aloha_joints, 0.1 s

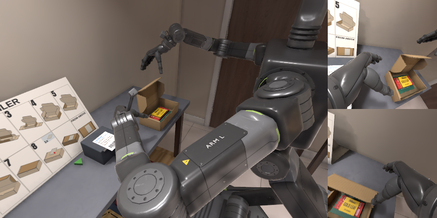R joints 80 39 -63 94 62 -73 58, 584 -126 1026, -1 31 -95, 100 0 -1, 96, tips 16 -12 123, 21 106 124, 4 106 126, -12 107 122, -28 104 102. L joints 66 62 -81 106 91 -15 51, 506 139 933, -1 -85 -53, -100 1 1, 96, tips 15 12 123, 21 -106 124, 4 -106 125, -12 -107 121, -28 -104 102. Torso joints 285. Base. Camera 97 631 1364, 40 -74 -55, -88 -48 1
[1.147, 1.087, -1.416, 1.845, 1.592, -0.259, 0.887, 1.00, 0.015, 0.012, 0.123, 0.021, -0.106, 0.124, 0.004, -0.106, 0.125, -0.012, -0.107, 0.121, -0.028, -0.104, 0.102, 1.394, 0.677, -1.107, 1.646, 1.078, -1.279, 1.009, 1.00, 0.016, -0.012, 0.123, 0.021, 0.106, 0.124, 0.004, 0.106, 0.126, -0.012, 0.107, 0.122, -0.028, 0.104, 0.102, 0.285, 0.000, 0.000, 0.000]

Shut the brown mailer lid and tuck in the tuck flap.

[1.146, 1.088, -1.415, 1.844, 1.597, -0.260, 0.881, 1.00, 0.015, 0.012, 0.123, 0.021, -0.105, 0.124, 0.004, -0.107, 0.125, -0.012, -0.106, 0.122, -0.028, -0.105, 0.102, 1.477, 0.538, -1.181, 1.577, 0.990, -1.399, 1.023, 1.00, 0.015, -0.012, 0.123, 0.021, 0.106, 0.124, 0.004, 0.106, 0.126, -0.012, 0.107, 0.122, -0.028, 0.105, 0.102, 0.285, 0.000, 0.000, 0.000]
